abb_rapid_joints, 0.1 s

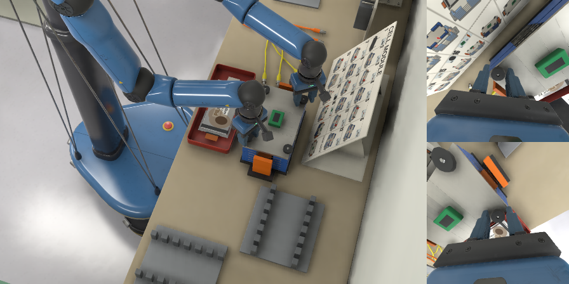R joints -6 13 92 0 -105 -144, 511 -174 123, 0 -1 -100, -50 -86 0, 37. L joints -21 45 40 0 -84 145, 635 5 122, 0 0 -100, -83 -56 0, 37. Torso joints 802. Base. Camera 704 -1035 1677, -16 46 -87, 95 31 -2
T_ROB_R: MoveAbsJ [-5.7,12.8,92.2,-0.3,-105.0,-144.1], vmax, fine, tool0;
T_ROB_R: g_MoveTo 36.7;
T_ROB_L: MoveAbsJ [-20.8,44.6,39.8,0.0,-84.3,144.6], vmax, fine, tool0;
T_ROB_L: g_MoveTo 36.8;
Set_torso [802.0];
Set_base [0.0,0.0,0.0];

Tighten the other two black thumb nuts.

T_ROB_R: MoveAbsJ [-5.7,12.8,92.1,-0.2,-104.9,-164.6], vmax, fine, tool0;
T_ROB_L: MoveAbsJ [-20.8,44.8,39.2,0.0,-84.0,164.9], vmax, fine, tool0;
Set_base [0.1,-0.2,0.0];
